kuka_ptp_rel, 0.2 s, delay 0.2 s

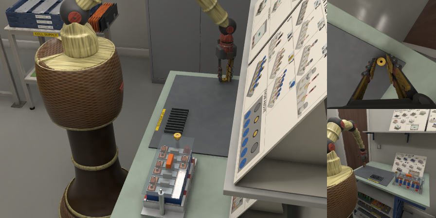R joints -18 48 29 64 0 38 82, 683 218 33, -1 -1 -100, 89 45 -1, 32. Torso joints 407. Base. Camera 707 -1544 1136, -16 79 -59, 99 16 -4

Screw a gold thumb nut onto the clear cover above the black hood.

GRIP(15.4)
